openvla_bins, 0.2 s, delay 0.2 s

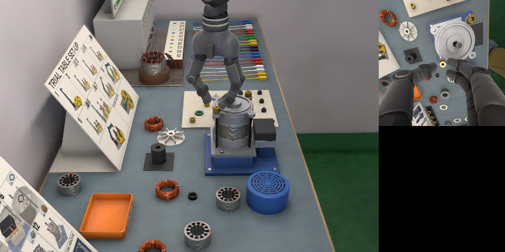R 65 -72 1094, 3 85 53, 95 14 -29, 21, tips 0 -23 177, 15 21 178, -15 21 178. Base. Camera 727, -3 -85 -53

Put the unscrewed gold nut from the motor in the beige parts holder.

129 127 128 130 186 163 36 128 128 128 128 128 128 128 128 128 128 128 128
